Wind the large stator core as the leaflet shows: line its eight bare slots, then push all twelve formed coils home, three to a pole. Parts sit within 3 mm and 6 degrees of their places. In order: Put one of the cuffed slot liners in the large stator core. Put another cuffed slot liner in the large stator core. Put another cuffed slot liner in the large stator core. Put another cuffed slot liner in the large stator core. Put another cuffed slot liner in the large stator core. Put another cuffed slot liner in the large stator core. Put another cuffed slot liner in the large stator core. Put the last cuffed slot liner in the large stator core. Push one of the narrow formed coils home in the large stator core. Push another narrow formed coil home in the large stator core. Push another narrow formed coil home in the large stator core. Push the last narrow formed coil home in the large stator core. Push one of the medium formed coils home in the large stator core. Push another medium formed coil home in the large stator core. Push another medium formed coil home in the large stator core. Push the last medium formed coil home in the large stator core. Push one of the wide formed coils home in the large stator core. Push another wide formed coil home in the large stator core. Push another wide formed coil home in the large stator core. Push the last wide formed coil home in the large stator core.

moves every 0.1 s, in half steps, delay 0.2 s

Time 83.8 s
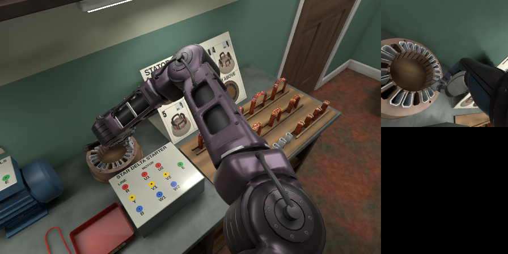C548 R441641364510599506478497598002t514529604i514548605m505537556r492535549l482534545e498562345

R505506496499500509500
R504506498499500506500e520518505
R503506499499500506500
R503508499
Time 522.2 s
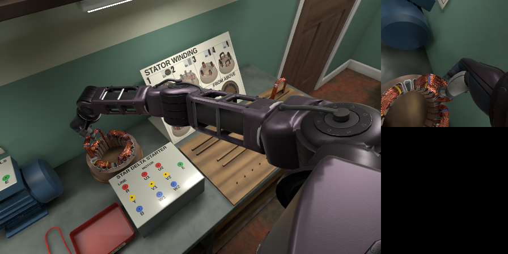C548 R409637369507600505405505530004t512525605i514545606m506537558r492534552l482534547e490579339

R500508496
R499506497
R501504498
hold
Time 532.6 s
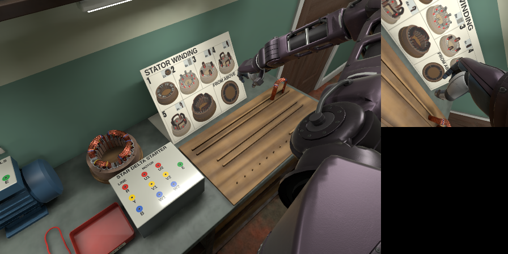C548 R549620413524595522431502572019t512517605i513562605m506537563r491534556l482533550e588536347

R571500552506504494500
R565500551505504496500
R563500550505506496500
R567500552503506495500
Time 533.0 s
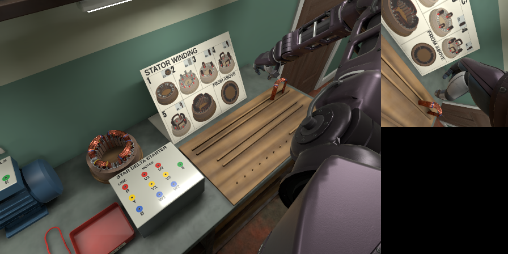C548 R568620425529593524435501576019t512517605i513562605m506537563r491534556l482533550e583533350

R568500550503504495500
R567502547504504493500
R558500540505504496500
R542498527504504498500
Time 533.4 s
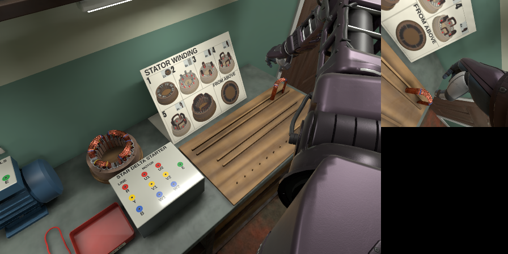C548 R582620436532591525437501578019t512517605i513562605m506537563r491534556l482533550e571537358

R526498515
hold
R500498496501500498500
R499498495
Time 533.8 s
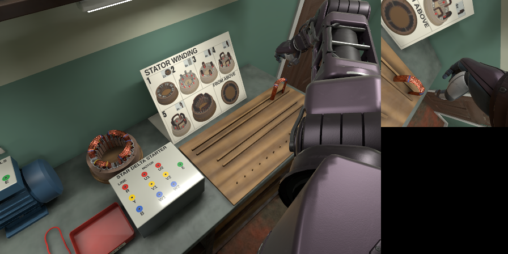C548 R591620443534590525439501579019t512517605i513562605m506537563r491534556l482533550e571548359

hold
hold
hold
hold
hold
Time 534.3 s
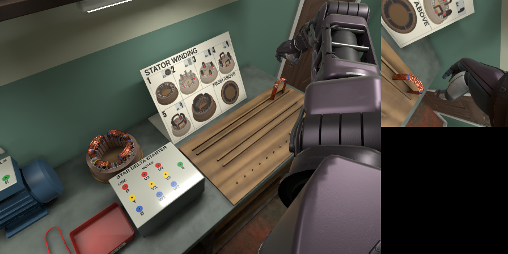C548 R592620443535590526439501579019t512517605i513562605m506537563r491534556l482533550e571548359

R494498494
hold
hold
R499498495
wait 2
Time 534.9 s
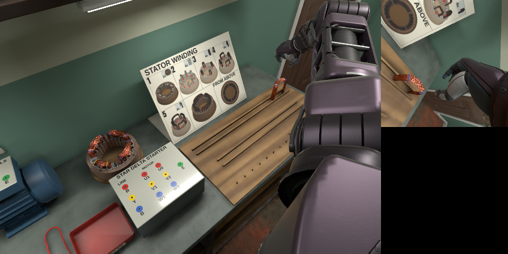C548 R591620443535590526439501579019t512517605i513562605m506537563r491534556l482533550e571548359

R498506496e503514499
R498524496e504530498
R499540495e505544499
R499542495e503546499
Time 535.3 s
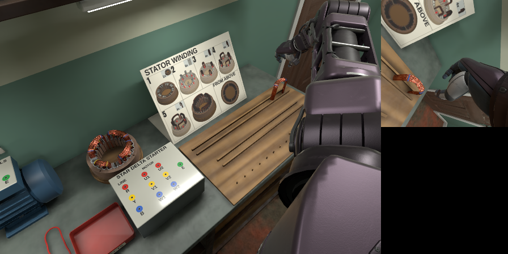C548 R591621443535590526439501579019t512517605i513562605m506537563r491534556l482533550e571548359

R498544496e503550499
R498540496e500548500
R498538496e500546500
R499534495e500540500
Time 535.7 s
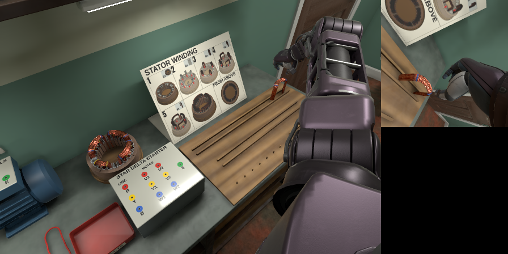C548 R591630443535590526439501579019t512517605i513562605m506537563r491534556l482533550e572558359

R498522496e497530501
hold
hold
R499496495
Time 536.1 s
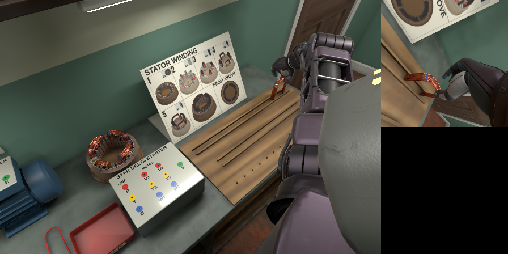C548 R591637443535590526439501579019t512517605i513562605m506537563r491534556l482533550e572565359

hold
hold
hold
hold
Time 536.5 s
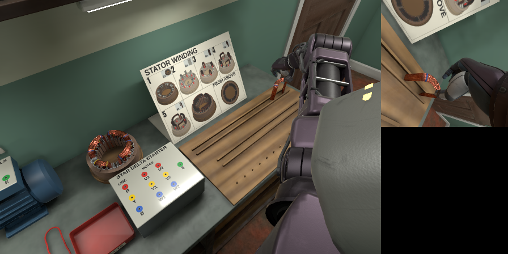C548 R591637443535590526439501579019t512517605i513562605m506537563r491534556l482533550e571565359

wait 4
R500506500502500501500
R502512504502502501500
R501520505
R502522504
R503522499
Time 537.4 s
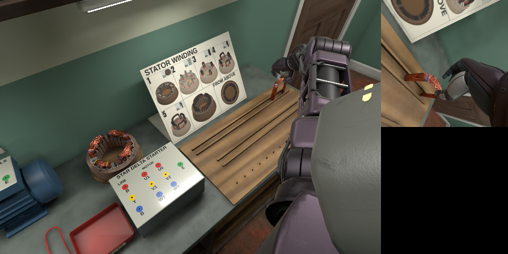C548 R592639444535590526439500579019t512517605i513562605m506537563r491534556l482533550e572568359

R502518497
R500514496
R499508495
R498504496
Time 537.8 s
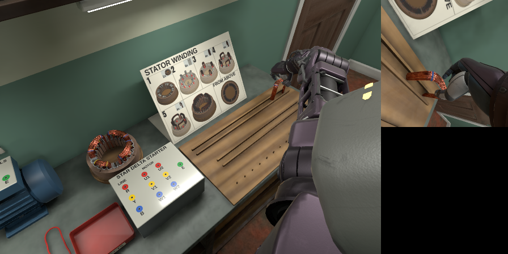C548 R592644445535590526440501580019t512517605i513562605m506537563r491534556l482533550e574576358

hold
hold
R497496493
Rt500507500i500496500
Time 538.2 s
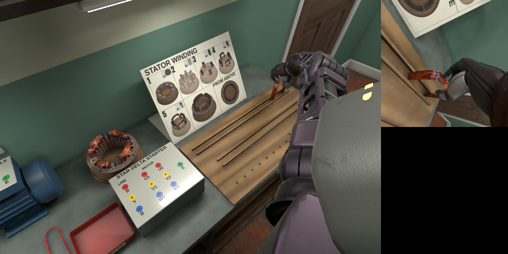C548 R593645445535590526440500580019t512517605i513562605m506537563r491534556l482533550e575579357

hold
Ri500495500
Rt500505500i500495500
Rt500504500
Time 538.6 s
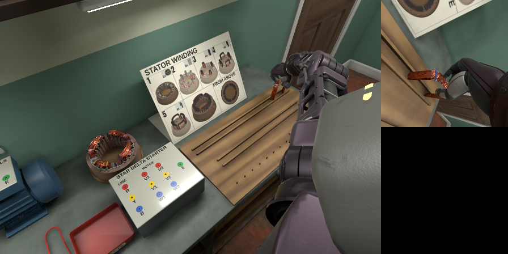C548 R593645445535590526440500580016t512520605i513560605m506537563r491534556l482533550e575578358

Rt500505500i500495500
Rt500505500i500495500
Rt500505500i500495500
Rt500505500i500495500
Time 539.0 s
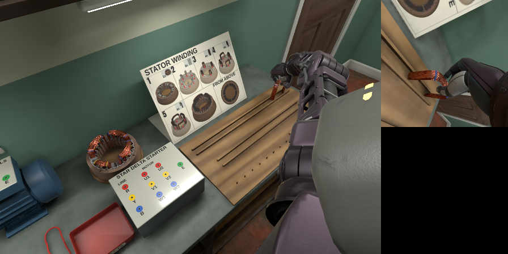C548 R593645445535590526440500580006t512527605i513554605m506537563r491534556l482533550e575578358

Rt500505500i501495500
Rt500502499i500498499
Rt501505498i501495498m500500498r500500498l501500498
Rm500500497
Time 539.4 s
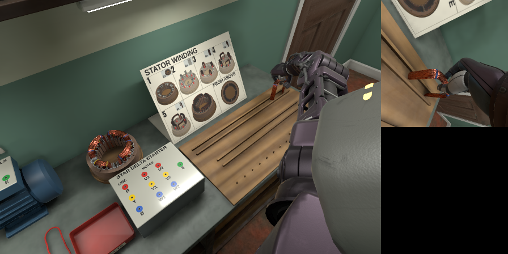C548 R593645445535590526440500580000t512531605i513550606m506537563r491534556l482533550e575578358

Rt501507498i501495499r500500497
Rm500500497l500500498
hold
hold
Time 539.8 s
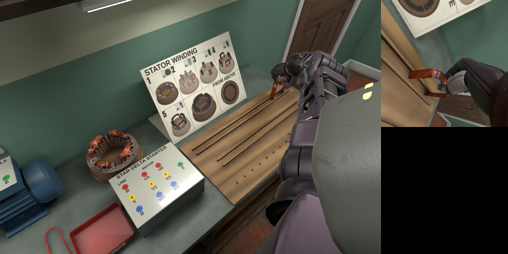C548 R593645445535590526440500580000t513533604i514548605m506537560r492534554l482533548e575578358

Rt500505499m500500499r500501499l500501499
hold
R499494495
hold
hold
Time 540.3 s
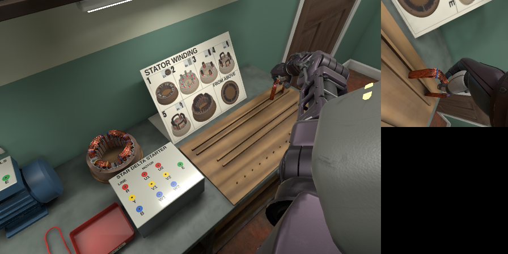C548 R593645445535590526440500580000t513533605i514549605m506537558r492534552l482534546e575578358

hold
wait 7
R497478493
R494458494
R487440490500496500500
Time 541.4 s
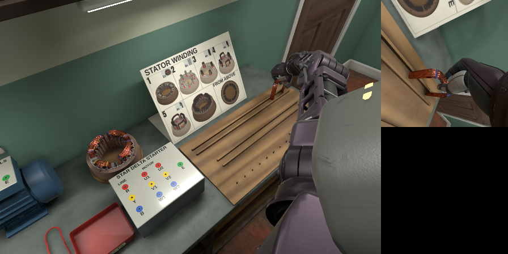C548 R593645445535590526440500580000t513532605i514549605m506537558r492534552l482534546e575578358

R479434480500492500500
R472434465503486499500
R466440452500480500500
R462444447500478500500
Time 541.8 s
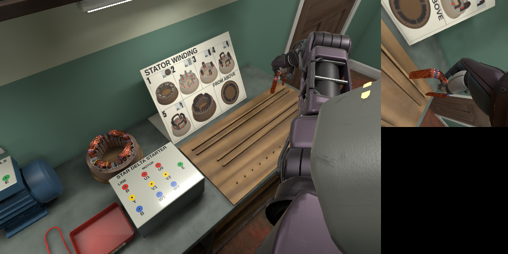C548 R590633443534590528436500577000t513532605i514549605m506537558r492534552l482534546e571564359

R459446447500476500500
R455452450500476500500
R448460450498476499500
R439476449497474501500e495458478
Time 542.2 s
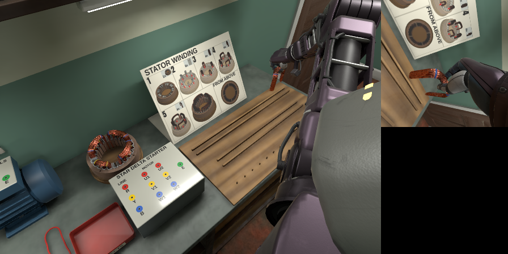C548 R582621433529589534425499566000t513533605i514549605m506537558r492534552l482534546e572544354

R433490448499470502500
R429498448500470500500
R430496449498470499500
R432496450497470501500
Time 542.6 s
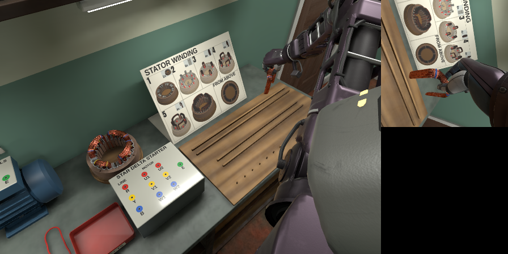C548 R570617423522589539413499550000t513533605i514549605m506537558r492534552l482534546e573534348

R430496453499470502500
R431496452500472500500
R434496451500472500500e494484494
R437496450499470502500
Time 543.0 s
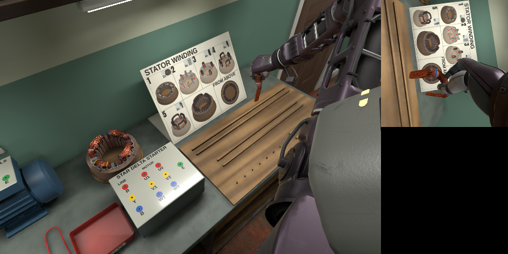C548 R556617413514589542405500531000t513533605i514549605m506537558r492534552l482534546e574529344

R436498452499470502500
R435498454500472500500
R435498454498472499500
R432498454498470499500
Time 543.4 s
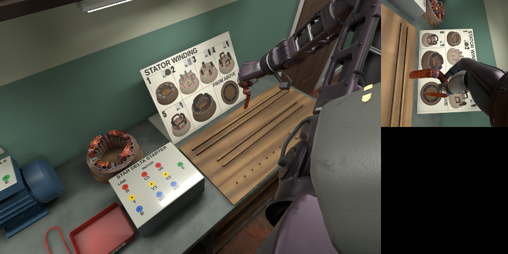C548 R542616403505589545401500511000t513533605i514549605m506537558r492534552l482534546e574526342

R431498459500470500500
R430498460499470502500
R430498460499470502500
R428498461499470502500
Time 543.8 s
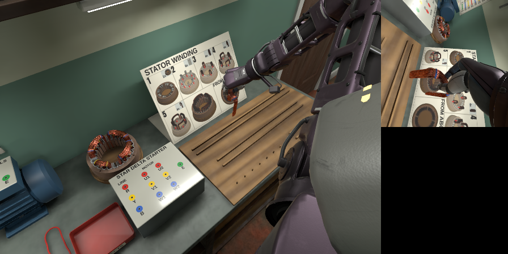C548 R527616395496589544401500489000t513533605i514549605m506537558r492534552l482534546e571524342

R428496464500472500500
R429496462500472500500
R432498461500470500500
R435498465499472502500e455500513
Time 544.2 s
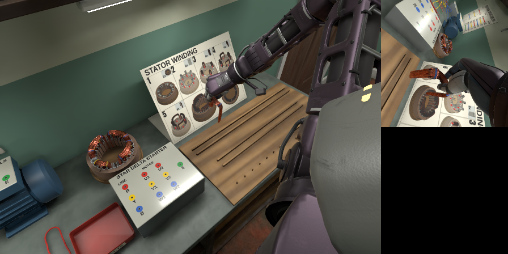C548 R512616387486590542405500469000t513533605i514549605m506537558r492534552l482534546e565524345

R439498470499476502500
R452498476500480500500
R466498482500486500500
R485498491500492500500
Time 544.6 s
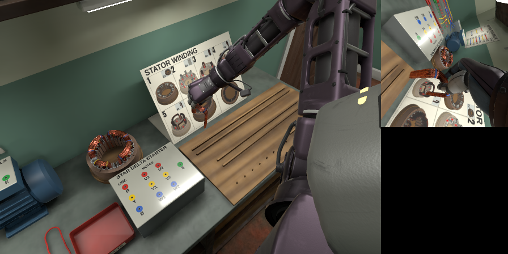C548 R498616380478590538413500451000t513533605i514549605m506537558r492534552l482534546e557524347

hold
R499496497
hold
hold
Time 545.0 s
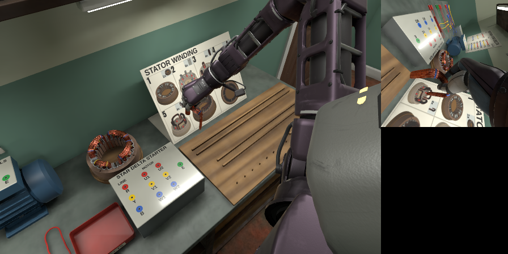C548 R495616379477590537416500446000t513533605i514549605m506537558r492534552l482534546e553524348

hold
R500500500
R501502503
hold
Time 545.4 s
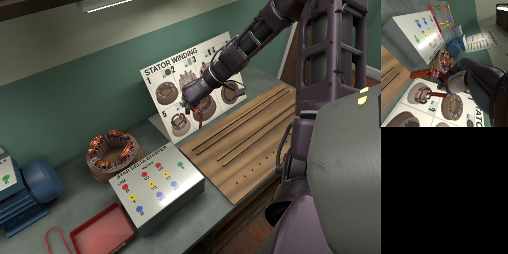C548 R495615379477590537416500446000t513533605i514549605m506537558r492534552l482534546e553524348

hold
hold
Re511506502
Re529514506
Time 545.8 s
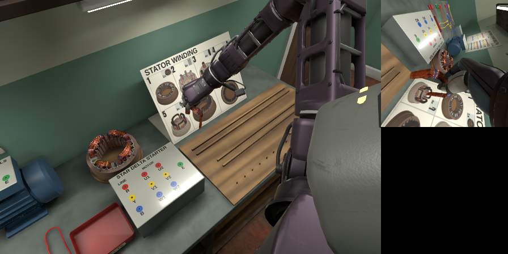C548 R495616379476590537416500446000t513533605i514549605m506537558r492534552l482534546e553524348

Re540522508
Re540524508
Re536524506
Re532524505
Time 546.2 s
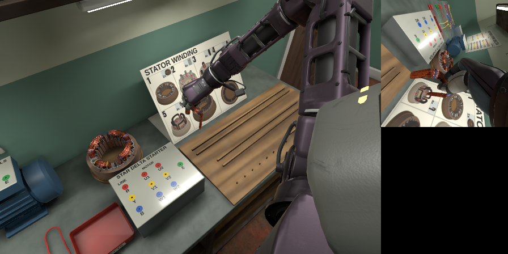C548 R495616379476590537416500446000t513533605i514549605m506537558r492534552l482534546e558527349

R499498497e530524504
Re529524506
Re527524505
Re526524504
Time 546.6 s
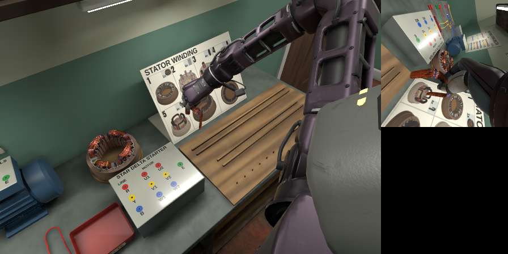C548 R495616379476590537416500446000t513533605i514549605m506537558r492534552l482534546e565532350

Re526526504
Re524528503
Re524528503
Re524530503
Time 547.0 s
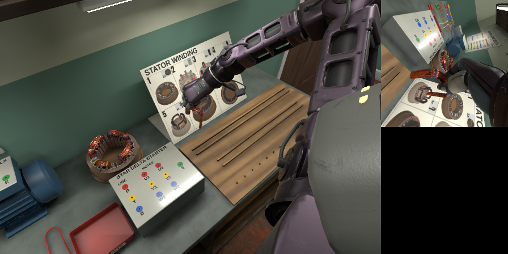C548 R495616379476590537416500446000t513533605i514549605m506537558r492534552l482534546e571537351

Re525532506
Re526538504
Re524540503
Re522542502
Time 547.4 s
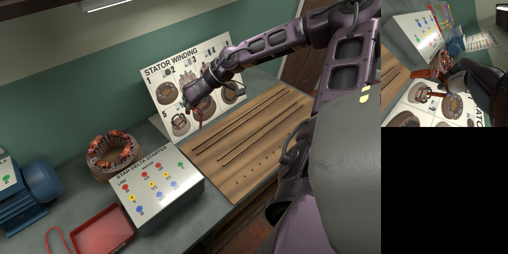C548 R495616379476590537416500446000t513533605i514549605m506537558r492534552l482534546e576543352

R496498495e520542502
R485498491500496500500
R467498485500490500500
R448500478500484500500
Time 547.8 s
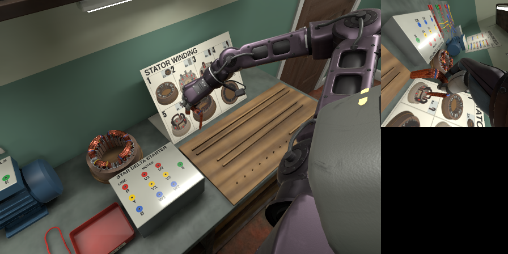C548 R495616379476590537416500446000t513533605i514549605m506537558r492534552l482534546e580552352

R433500471500478500500
R427500470500476500500
R428498473502478501500
R426498472502478501500e437614520
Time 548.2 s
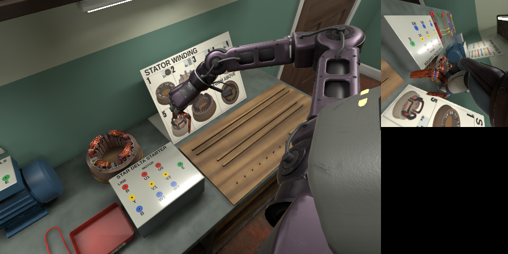C548 R483616374472590533424500435000t513533605i514549605m506537558r492534552l482534546e575561357

R425498469500478500500
R425496469500478500500
R427498470500478500500
R429498471502478501500
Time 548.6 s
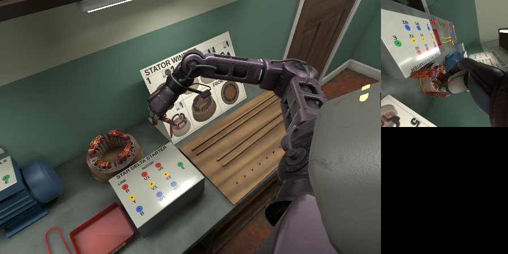C548 R467616369467590528435500424000t513533605i514549605m506537558r492534552l482534546e562584362

R430498472502478501500e417524499
R431500470500478500500e421504499
R431500470500480500500e427492498
R430504469499482502500e430486495
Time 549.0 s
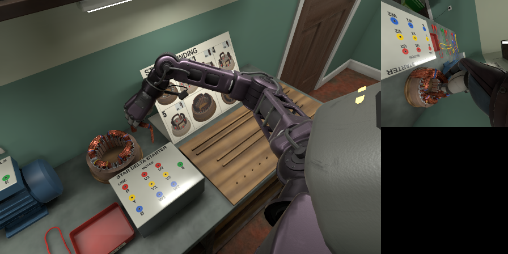C548 R452616363462590523448500414000t513533605i514549605m506537558r492534552l482534546e543593362

R432508469499486502500e431484494
R432508469500486500500
R432506469500486500500e427492482
R431506468498486499500e426484479
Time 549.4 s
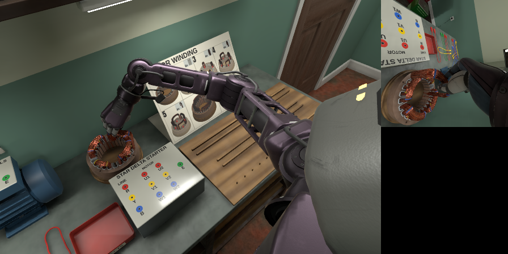C548 R437618356460590517460499408000t513533605i514549605m506537558r492534552l482534546e527591361

R432506469499488502500
R445514474499490502500
R463524480500492500500
R484530488
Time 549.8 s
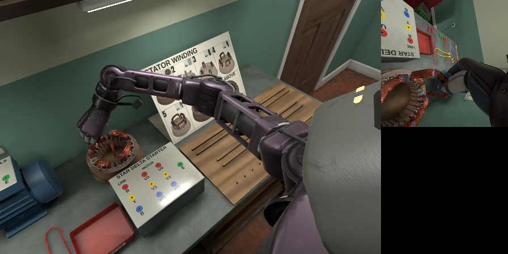C548 R422620350459590512469498405000t513533605i514549605m506537558r492534552l482534546e511589356

R497528493
R504516498
hold
R501498498
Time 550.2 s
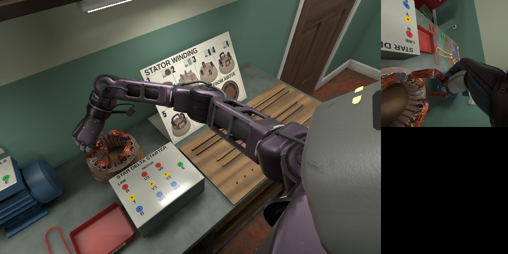C548 R418626348459590510472498404000t513533605i514549605m506537558r492534552l482534546e505591353

hold
hold
hold
hold
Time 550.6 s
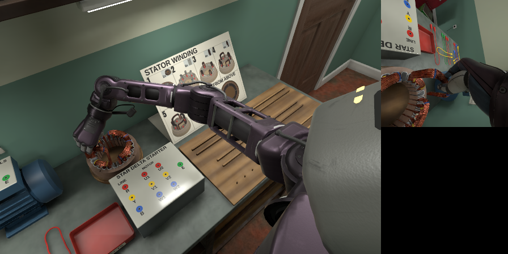C548 R418626349459590510472498404000t513533605i514549605m506537558r492534552l482534546e505591353

hold
R502496497
hold
R502498497
